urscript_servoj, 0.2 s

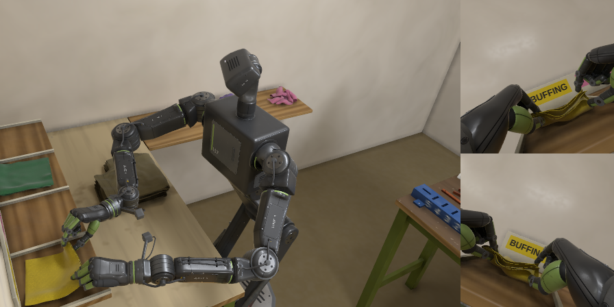R joints 78 11 -91 78 -16 -58 111, 690 69 306, 77 30 -57, 61 -8 79, 13, tips 15 27 124, 15 66 125, 7 44 74, -10 40 66, -22 39 59. L joints 51 37 -41 78 63 -12 6, 715 183 301, 67 -48 -57, -61 8 -79, 0, tips 15 -37 125, 16 -52 126, 7 -45 63, -10 -43 56, -22 -42 51. Torso joints 470. Base. Camera 909 952 1272, -53 -61 -59, -79 60 9
servoj([1.3686, 0.1879, -1.5875, 1.3697, -0.2707, -1.0101, 1.9424]) # right
rq_move(221) # right
set_thumb([0.015, 0.027, 0.124]) # right
set_index([0.015, 0.066, 0.125]) # right
set_middle([0.007, 0.044, 0.074]) # right
set_ring([-0.010, 0.040, 0.066]) # right
set_little([-0.022, 0.039, 0.059]) # right
servoj([0.8921, 0.6383, -0.7206, 1.3600, 1.0991, -0.2103, 0.0966]) # left
rq_move(255) # left
set_thumb([0.015, -0.037, 0.125]) # left
set_index([0.016, -0.052, 0.126]) # left
set_middle([0.007, -0.045, 0.063]) # left
set_ring([-0.010, -0.043, 0.056]) # left
set_little([-0.022, -0.042, 0.051]) # left
set_torso([0.470])
set_base([0.000, 0.000, 0.0000])

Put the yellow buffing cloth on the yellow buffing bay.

servoj([1.3661, 0.1894, -1.5867, 1.3806, -0.2716, -1.0188, 1.9395]) # right
set_index([0.015, 0.067, 0.125]) # right
set_ring([-0.010, 0.040, 0.065]) # right
set_thumb([0.016, -0.052, 0.121]) # left
set_index([0.018, -0.039, 0.121]) # left
